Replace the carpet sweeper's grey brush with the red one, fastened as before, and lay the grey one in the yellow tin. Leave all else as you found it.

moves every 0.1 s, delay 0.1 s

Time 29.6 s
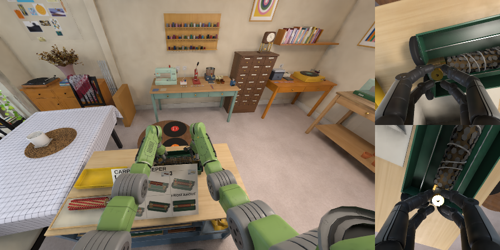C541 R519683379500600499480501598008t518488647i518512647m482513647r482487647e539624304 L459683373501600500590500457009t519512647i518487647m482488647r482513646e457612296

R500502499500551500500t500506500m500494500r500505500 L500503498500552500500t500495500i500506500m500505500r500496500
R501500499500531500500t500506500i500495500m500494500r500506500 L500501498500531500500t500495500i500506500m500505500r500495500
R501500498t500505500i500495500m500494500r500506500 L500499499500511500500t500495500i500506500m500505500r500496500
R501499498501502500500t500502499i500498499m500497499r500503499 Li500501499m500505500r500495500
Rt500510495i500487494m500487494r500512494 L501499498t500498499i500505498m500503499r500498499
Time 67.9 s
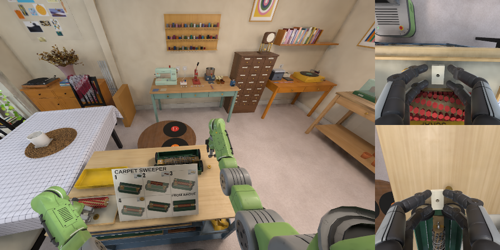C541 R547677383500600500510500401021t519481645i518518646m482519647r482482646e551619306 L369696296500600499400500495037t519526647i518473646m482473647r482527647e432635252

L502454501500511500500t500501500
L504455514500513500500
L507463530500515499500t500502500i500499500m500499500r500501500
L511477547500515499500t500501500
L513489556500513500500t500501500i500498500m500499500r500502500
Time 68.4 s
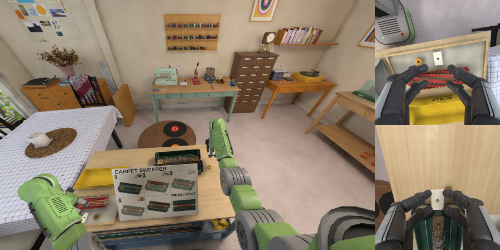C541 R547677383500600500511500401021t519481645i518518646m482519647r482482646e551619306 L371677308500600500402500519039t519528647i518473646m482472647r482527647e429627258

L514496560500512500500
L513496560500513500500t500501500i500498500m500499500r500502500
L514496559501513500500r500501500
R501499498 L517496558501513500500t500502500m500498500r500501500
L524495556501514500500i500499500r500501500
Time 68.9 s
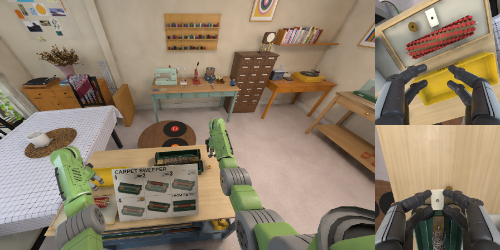C541 R547677383500600500510500401021t519481645i518518646m482519647r482482646e551619305 L378676338501600498408501540042t519529647i518471647m482471647r482529647e424620277

L531494554501514500500t500502500i500498500m500498500r500502500
L539494548502515500500
L545495541502515501500t500501500i500498500m500498500r500502500
L551497531501515501500
L554499524501514500500t500501500
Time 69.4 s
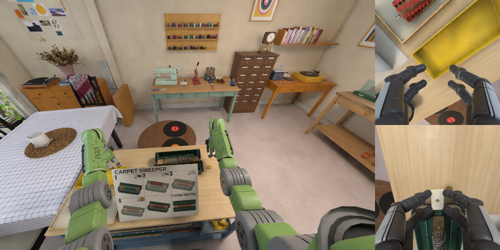C541 R547678383500600500510500401021t519481645i518518646m482519647r482482646e551619305 L398674361499600498422501563046t519531647i518469647m482469647r482531647e430614291

L558500515501513499500i500499500m500499500r500501500
L561499510501513500500t500502500i500498500m500498500r500502500
L563499507501513500500
L562499507500513499500e527499502
L561500507500512499500
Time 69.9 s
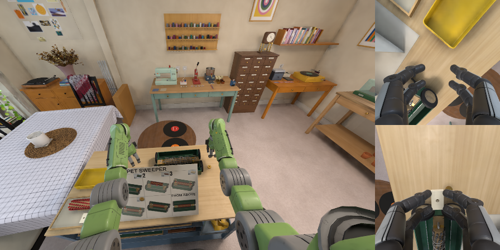C541 R547677383500600500510500401021t519481645i518518646m482519647r482482646e551619305 L425674367499600499437500578050t519533647i518467646m482467647r482533647e444617292

L560499508500512499500t500501500i500499500m500499500r500501500
L562499509500512499500
L562497509500513500500t500502500i500498500m500498500r500502500
L563497508500513500500
L562498507500513499500i500498500m500498500r500502500
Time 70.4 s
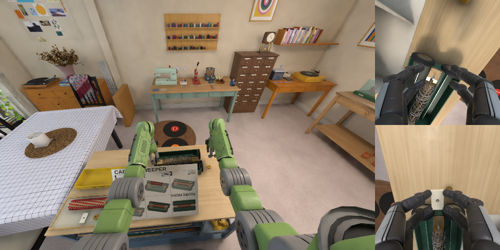C541 R547678383500600500510500401021t519481645i518518646m482519647r482482646e551619305 L456674372499600499456500590053t519534647i518466646m482466647r482534647e458615295

L561498507501512499500
Rt500507498i500486495r500513496 L558499507501512499500t500502500i500498500m500498500r500502500
L550504505501513499500
L539509503500514499500t500503500i500498500m500498500r500502500
L522513501500513500500i500498500m500498500r500502500
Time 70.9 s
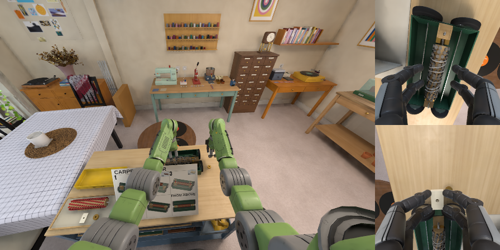C541 R547678383500600500510500401021t519481646i518518645m482518646r482481647e550619305 L485675376499600499477501597057t519537647i518464646m482464647r482536647e470610301

L508512500501510500500
L500508499501506499500
hold
hold
hold
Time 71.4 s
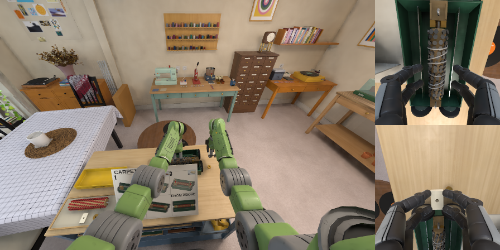C541 R547678383500600500510500401021t519481646i518518645m482518646r482481647e551619305 L489679377500600499489501599060t519538647i518462646m482462647r482538647e471610301

hold
hold
L498499498
hold
hold
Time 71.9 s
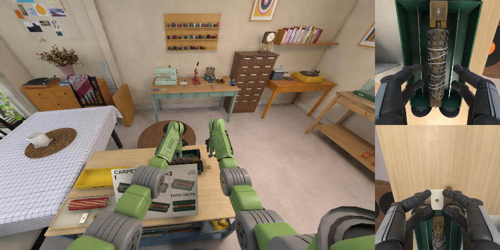C541 R547678383500600500510500401021t519481646i518518645m482518646r482481647e551619305 L489679377500600499489501599060t519538647i518462646m482462647r482538647e471611301

hold
L499507498
L500516497
L500521497
L500520498t500497500i500503500m500503500r500497500
L499518498t500495500i500505500m500505500r500495500
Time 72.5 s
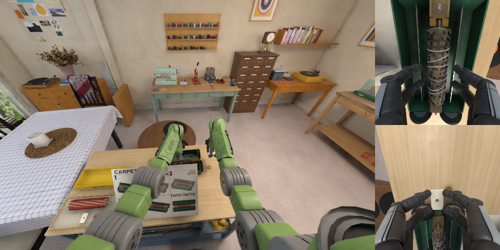C541 R547678383500600500510500401021t519481646i518518645m482518646r482481647e551619305 L489686377500600499489501599060t519538647i518462646m482462647r482538647e471612302

L500514498t500495500m500505500
L500507498t500495500i500505500m500505500r500495500
Lt500495500i500505500m500505500r500495500
L499499498t500495500i500505500m500505500r500495500
Lt499500500i500500501m500501500r500499500
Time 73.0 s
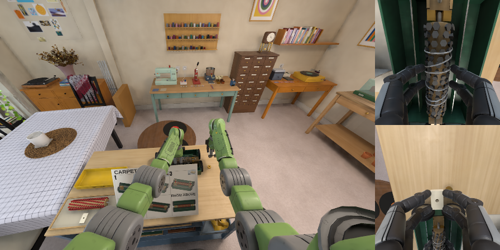C541 R547678383500600500510500401021t519481646i518518645m482518646r482481647e551619305 L489691377500600499489501599046t519531647i518469647m482468647r482531647e471613302

L499498498t500493498i500509498m500510498r500491498
L499490498t500486496i500519495m500520495r500481495
L500480498t500481494i500526491m500527491r500474491
L499468498t500482495r500475492
L495463496i500525492
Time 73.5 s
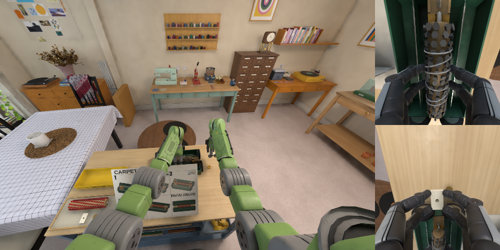C541 R547678382500600500510500401021t519481646i518518645m482518646r482481647e551619305 L489684376500600500489500599043t518530646i518470646m482470646r482529646e471612301

L478466495m500525492
L460475492501500501500
L445487491
L438496491501500500500
L435500492501501500500e471503491
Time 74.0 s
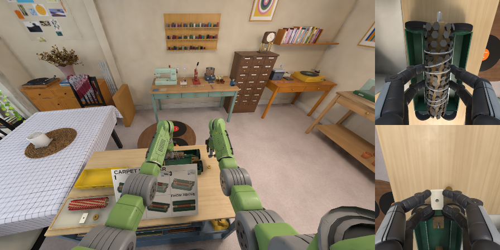C541 R547678383500600500510500401021t519481646i518518645m482518646r482481647e551619305 L470674374499600502489498599043t519530646i518470646m482470646r482529646e461615295

L435499492
L437498491501500501500
L439499489501500501500
L439500489502500501500
L438499490
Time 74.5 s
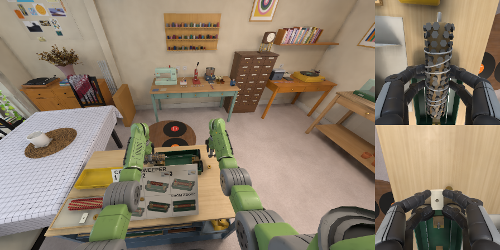C541 R547678383500600500510500401021t519481646i518518645m482518646r482481647e551619305 L438674370499600504490496599043t519530646i518470646m482470646r482529646e448617290

Rt500509497i500488495m500486495r500515495 L439499488501500501500
L440498487502500501500
L440500485503500501500
L439500483503501501500
L439501481503501501500
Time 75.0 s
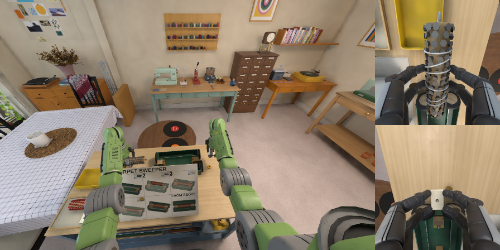C541 R547677383500600500510500401021t519481646i518518645m482518646r482481647e551619305 L403674362499600509491491599043t519530646i518470646m482470646r482529646e436617286

L440502480504500501500
L442503480504500501500
L444502480504501501500
L447504479504501501500
L452509480504501501500
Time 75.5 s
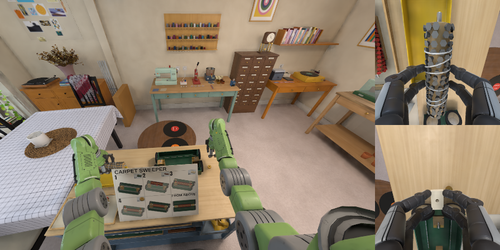C541 R547677383500600500510500401021t519481646i518518645m482518646r482481647e551619305 L377676354499599515492485599043t519530646i518470646m482470646r482529646e423617281

L465518485
L478525492
L492523497
L499516499
L502507499
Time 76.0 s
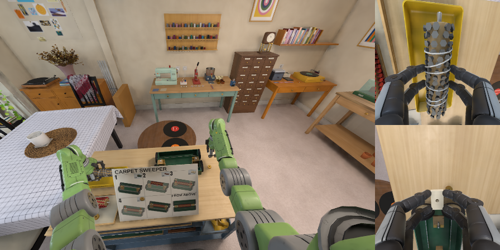C541 R547677383500600500511500401021t519481646i518518645m482518646r482481647e551619305 L366688350498599516493484598043t519530646i518470646m482470646r482529646e417618281

hold
hold
L502498499
hold
hold
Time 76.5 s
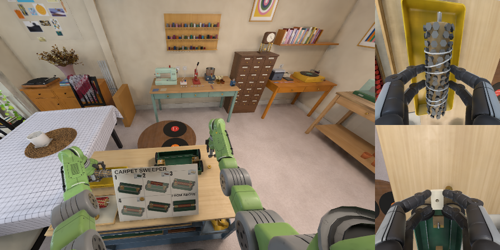C541 R547677383500600500510500401021t519481646i518518645m482518646r482481647e551619305 L366688350498599517493483598043t519530646i518470646m482470646r482529646e417619281

L503498499
L504498500
hold
hold
hold
L503504498
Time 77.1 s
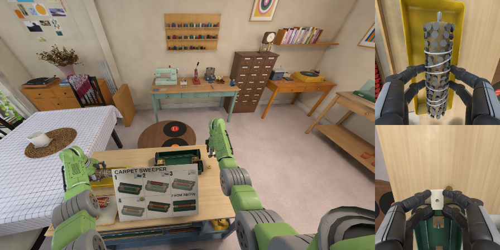C541 R547677383500600500510500401021t519481646i518518645m482518646r482481647e551619305 L367688350498599517493483598043t519530646i518470646m482470646r482529646e417619281

L505511497
L506514498501499500500
L504511500
L502509500
L502508499t500487497i500519495m500519495r500481495
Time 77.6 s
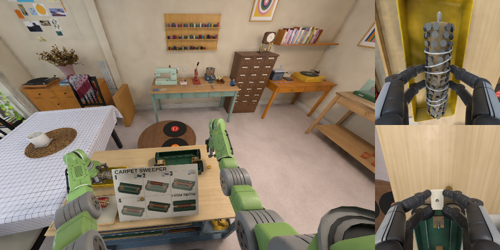C541 R547677383500600500510500401021t519481646i518518645m482518646r482481647e551619305 L368695350498598517492483598043t519530646i518470646m482470646r482529646e418621280

L501504499t500496499i500507499m500507499r500494499
Lt500501500i500499500m500499500r500501500
Lt500501500i500499500m500499500r500501500
Lt500501500i500498500m500498500r500501500
Lt500502500i500498500m500498500r500502500
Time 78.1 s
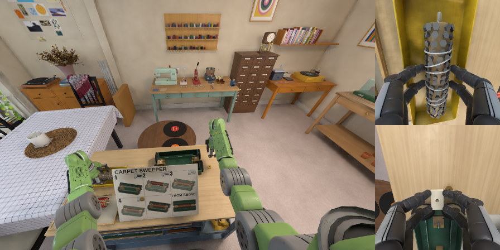C541 R547677383500600500510500401021t519481646i518518645m482518646r482481647e551619305 L368696350498598517492482598048t519532646i518468646m482468647r482532646e418621280

Lt500502500
hold
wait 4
L501499498
hold
hold
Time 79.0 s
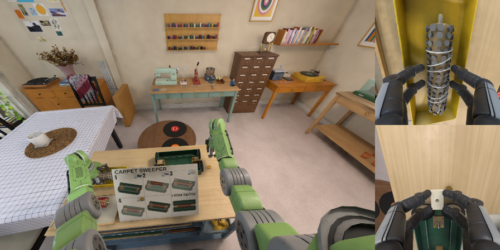C541 R547677383500600500510500401021t519481646i518518645m482518646r482481647e551619305 L368696350498598517492482598051t519534646i518467646m482466647r482534646e418621280

hold
L501490498
L501480498
L501470497
L501466493499500500500t500501500i500498500m500498500r500502500
L501471479497500500500t500502500
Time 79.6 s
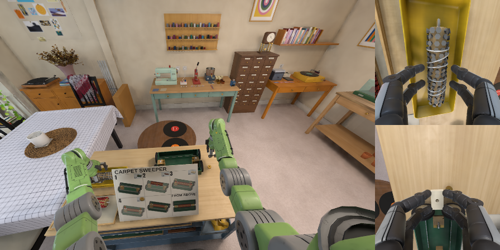C541 R547677383500600500510500401021t519481646i518518645m482518646r482481647e551619305 L368687349498598518492482598051t519534646i518466646m482466647r482534646e419620278

L502482463495500499500t500503500i500497500m500497500r500503500e506498483
L503492450493500499500
L504496446493500499500t500502500i500497500m500497500r500503500
L504499447492500499500r500502500
L504500450492501499500t500502500i500498500m500498500r500502500
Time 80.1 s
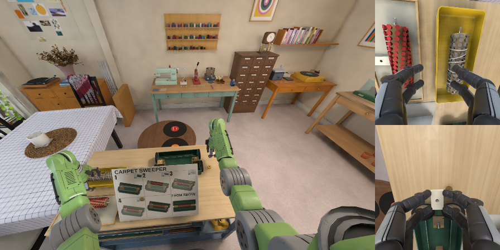C541 R547677383500600500510500401021t519481646i518518645m482518646r482481647e551619305 L369681329498600509492491599058t519537646i518463646m482463647r482537646e425623266

L502502457493500499500
L502505464494500499500
L501508477496500499500
L500510488
L500506495
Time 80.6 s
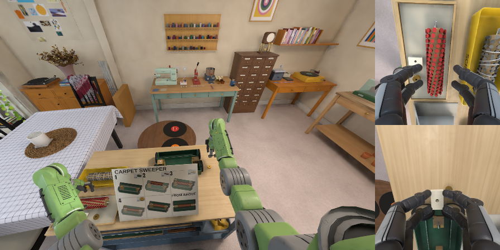C541 R547677383500600500511500401021t519481646i518518645m482518646r482481647e551619306 L370683312499600501492499600061t519539646i518462646m482462647r482538646e428624260

L500502498
hold
hold
L500507498
L498516498
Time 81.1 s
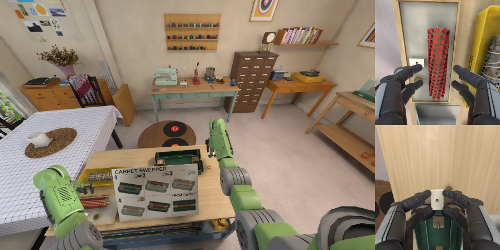C541 R547677383500600500510500401021t519481646i518518645m482518646r482481647e551619305 L369685311499600500492500600061t519539646i518462646m482462647r482538646e427625260

L498521498
L499521499t500497500i500503500m500503500r500497500
L501518499t500495500i500505500m500505500r500495500
L502515499t500495500m500505500
L501507499t500495500i500505500m500505500r500495500
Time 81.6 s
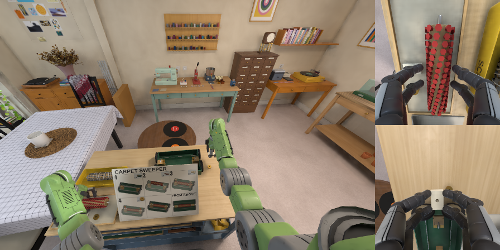C541 R547677383500600500510500401021t519481646i518518645m482518646r482481647e551619305 L369696311500600500492500600052t519534646i518466646m482466647r482534646e427628260

L501502499t500495500i500505500m500505500r500495500
Lt500501500i500505500m500505500r500495500
Lt500502500i500505500m500505500r500499500
Lt500495499i500505499m500505499r500495499
Lt500487497i500514496m500515496r500484496
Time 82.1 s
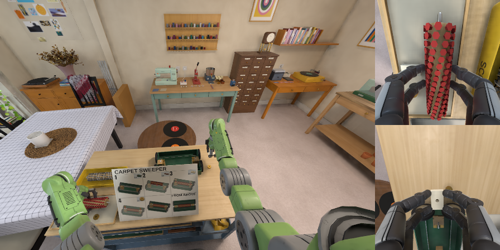C541 R547677383500600500510500401021t519481646i518518645m482518646r482481647e551619306 L369696311499600500492500600047t519533646i518470647m482470647r482533647e427628260

L501497499t500481496i500523493m500524493r500474493
L501489499t500481495i500525492m500525491r500473492
L501477499t500482495
L501465500t500483495m500526491r500475492
L501458502
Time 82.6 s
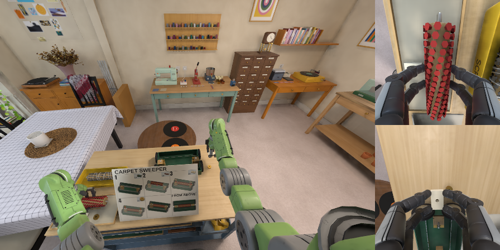C541 R547677383500600500510500401021t519481646i518518645m482518646r482481647e551619305 L369689311499600500492500600043t519530646i518471646m482471646r482530646e428626260

L501457513m500525492
L501462527
L501476544
L501488556
L503496561
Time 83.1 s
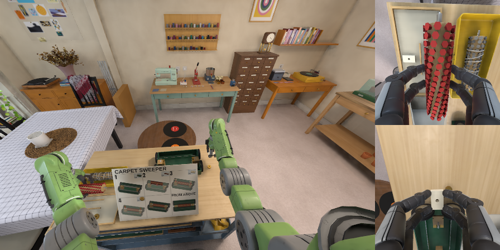C541 R547677383500600500511500401021t519481646i518518645m482518646r482481647e551619306 L369674327500600499492500600043t519530646i518471646m482471646r482530646e422617272

L506496562
L516497558501499501500
L527497553
L541498545
L551498537
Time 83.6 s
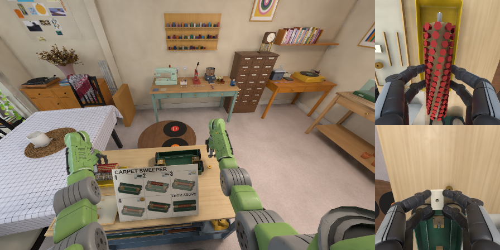C541 R547677382500600500510500401021t519481646i518518645m482518646r482481647e551619305 L381674358499600499491501600043t519530646i518471646m482471646r482530646e421609290

Rt500509497i500489496m500487495r500516494 L558499527501500500500
L560499519
L561500513
L561501509
L561500507500499500500
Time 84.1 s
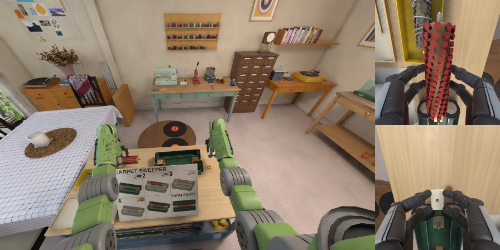C541 R547678383500600500510500401021t519481646i518518645m482518646r482481646e551619305 L408674366499600500491500600043t519530646i518471646m482471646r482530646e435613293

L561498505
L562496504
L563496504500500499500
L564498506
L565499508
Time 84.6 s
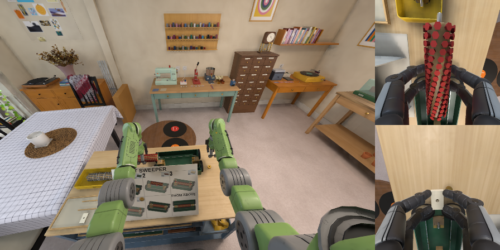C541 R547677383500600500510500401021t519481646i518518645m482518646r482481646e551619305 L443674370499600500490500599043t519530646i518471646m482471646r482530646e449616293

L564499508
L563499507
L562499507
L561498507
L558498505501499499500
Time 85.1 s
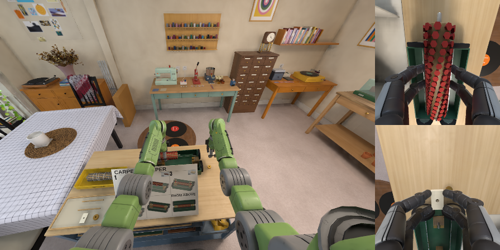C541 R547678383500600500510500401021t519481646i518518645m482518646r482481646e551619305 L475674375499600499490501599043t519530646i518471646m482471646r482530646e463614298

L553500503
L540509502
L524516501
L511520500
L503516500
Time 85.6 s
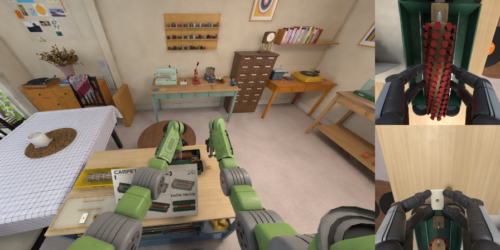C541 R547678383500600500510500401021t519481646i518518645m482518646r482481646e550619305 L490680376499600499489501599043t519530646i518471646m482471646r482530646e471612301

L499509499
hold
hold
hold
hold
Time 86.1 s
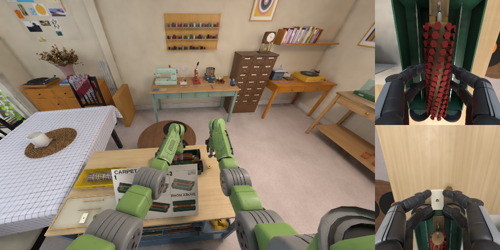C541 R547678383500600500510500401021t519481646i518518645m482518646r482481646e551619305 L490682377500600500489500599043t519530646i518471646m482471646r482530646e471613301

hold
L498499498
L497499498
hold
hold
hold
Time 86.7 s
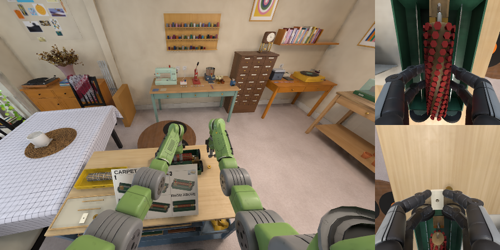C541 R547678383500600500510500401021t519481646i518518645m482518646r482481646e551619305 L490683377500600500489500599043t519530646i518471646m482471646r482530646e471613301

L498498497
L497499496
L497501496
L498504497
L499508498
L499511499
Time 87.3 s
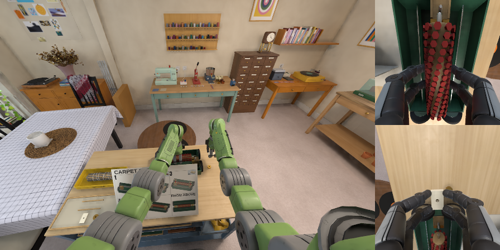C541 R547678383500600500510500401021t519481646i518518645m482518646r482481646e551619305 L489685376500600500489500599043t519530646i518471646m482471646r482530646e471614300

L500512499
L500512498
L499509497
L499505498
L499503497
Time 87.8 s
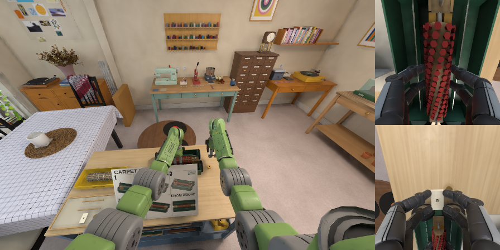C541 R547678382500600500510500401021t519481646i518518645m482518646r482481646e551619305 L489690376500600500489500599043t519530646i518471646m482471646r482530646e471615301

L499500498500500500500
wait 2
Lt500487497i500519495m500519495r500481495
L499499498t500495499i500507499m500507499r500493499
Lt500501500i500499500m500499500r500501500
Lt500501500i500499500m500499500r500501500
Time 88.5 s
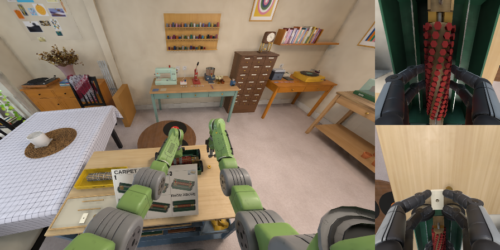C541 R547678383500600500510500401021t519481646i518518645m482518646r482481646e551619305 L489691376500600500489500599047t519532646i518469646m482469647r482532647e471614301

Lt500502500i500499500m500499500r500502500
Lt500502500i500498500m500498500r500502500
Lt500504500i500495500m500495500r500504500
Lm500495500
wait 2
L499497498
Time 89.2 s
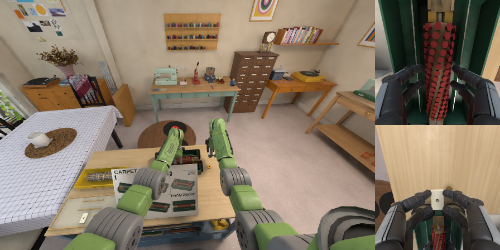C541 R547678383500600500510500401021t519481646i518518645m482518646r482481646e551619305 L489691376500600499489500599056t519536646i518464646m482464647r482536646e471615301

L499489497
L499479497
L499469497
L495466497
L481471497500496500500t500499500
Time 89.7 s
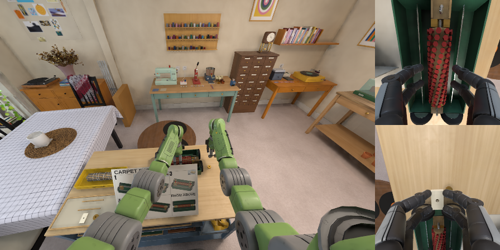C541 R547678383500600500510500401021t519481646i518518645m482518646r482481646e551619305 L488680375500600500489500599056t519537646i518464646m482464647r482536646e470614299

L465479495500492500500i500501500m500501500r500499500e484496497
L450489493499489500500t500495499i500507499m500507499r500493499e477502495
L441496491499487500500t500499500i500501500m500502500r500498500e474505493
L438499490499486501500t500495499i500507499m500507499r500493499
L439498490500487501500t500501501i500498501m500499501r500501501
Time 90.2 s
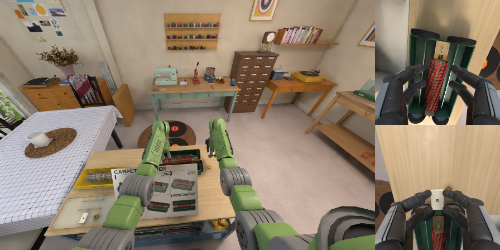C541 R547677383500600500510500401021t519481646i518518645m482518646r482481646e551619305 L464675373500600500470500596049t519533646i518468646m482468646r482532646e459617295

L440499489500487500500
L439499488499487500500t500501501i500497501
L438499488499487500500m500499500r500501500
L437499490500487501500i500501500
L438501492500486501500
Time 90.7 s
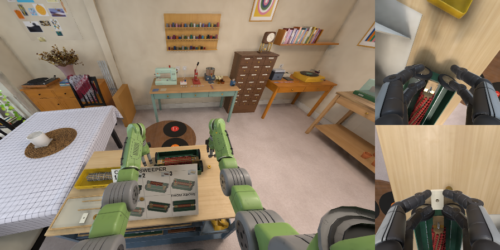C541 R547678383500600500510500401021t519481646i518518645m482518646r482481646e551619305 L433675368500600500449500586051t519533647i518466647m482467647r482533647e446618291

L440501493500486501500t500499500m500502500r500499500
L441501491500487500500i500501500m500501500
L442500489500487501500
L443500483500486501500t500499500i500502500m500501500r500499500
L445500477500485501500i500501500
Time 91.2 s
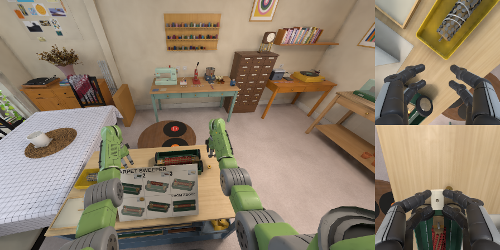C541 R547678383500600500510500401021t519481646i518518645m482518646r482481646e551619305 L400676361500600499428501570048t519532647i518468647m482468647r482532647e432616291

L448499468500484501500t500495499i500507499m500507499r500493499
L452499461500484501500t500498500i500502500m500502500r500498500
L459500453500485500500t500495499i500507499m500507499r500493499
L466501447500485500500t500500501i500499500m500499500r500501500
L475502443500485500500t500501500i500499500r500501500
